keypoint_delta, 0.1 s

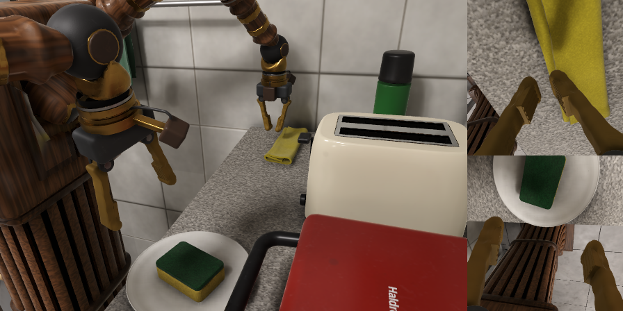R -139 254 394, 6 99 16, -60 16 -79, 85. L 96 368 903, 0 100 0, 91 0 -41, 13. Camera 430, -2 45 89, 100 5 0

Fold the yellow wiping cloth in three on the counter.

R500500500 L490459485537500484464500516
